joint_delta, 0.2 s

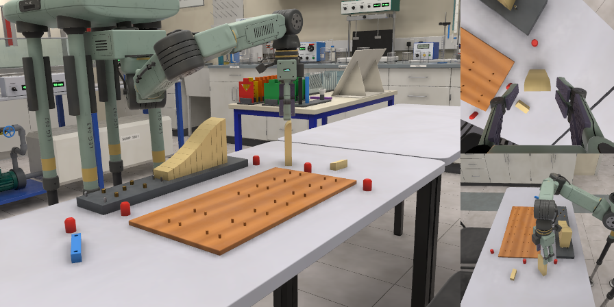R joints 32 105 -72 113 -69 100 -128, 599 193 899, 0 0 -100, -54 84 0, 68. Torso joints 549. Base. Camera 1323 -924 1081, -63 75 -22, 77 64 -4

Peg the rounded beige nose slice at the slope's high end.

R503486484513482488496500
